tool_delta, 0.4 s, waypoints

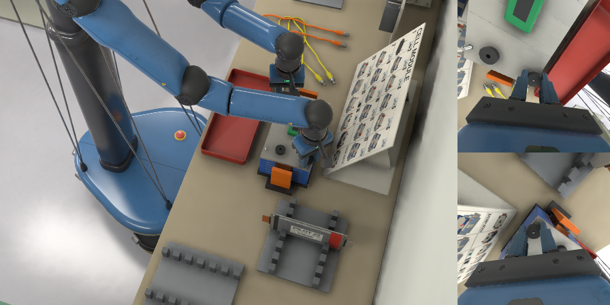R 195 1555 840, 0 100 0, -88 0 -48, 28. L 138 1554 1049, 0 100 0, -100 0 2, 26. Base. Camera 1677, -1 87 48, 100 2 0

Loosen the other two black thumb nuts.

R500500500500500433515 L500499500500500433511 B500500500
